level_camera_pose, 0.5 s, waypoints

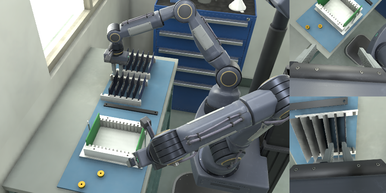R -127 928 1163, 0 100 0, -97 0 23, 20. L 11 786 568, -23 85 48, 90 0 43, 110. Base. Camera 1058, 0 68 73, 100 0 0
R468732541500600500403500523020 L503696392477585548590500543110 B500500500

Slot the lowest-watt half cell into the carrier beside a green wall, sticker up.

R470745547500600500403500523020
